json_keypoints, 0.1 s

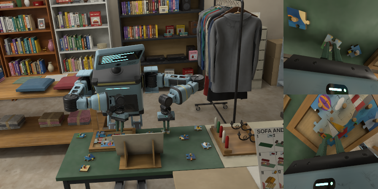R 391 14 71, 15 -8 -99, -49 -87 0, 26. L 381 328 54, 1 0 -100, 3 -100 0, 11. Base. Camera 1976 233 962, -93 -3 -38, -1 100 -6
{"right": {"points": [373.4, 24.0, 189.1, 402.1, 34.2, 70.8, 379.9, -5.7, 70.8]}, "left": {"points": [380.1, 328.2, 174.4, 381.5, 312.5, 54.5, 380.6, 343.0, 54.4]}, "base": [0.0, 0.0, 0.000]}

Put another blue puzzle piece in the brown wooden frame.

{"right": {"points": [404.2, 1.8, 197.6, 430.9, 11.3, 78.8, 406.0, -27.0, 78.9]}, "left": {"points": [386.9, 294.4, 199.4, 388.6, 284.1, 79.5, 387.3, 304.1, 79.4]}, "base": [-0.1, 0.2, 0.000]}
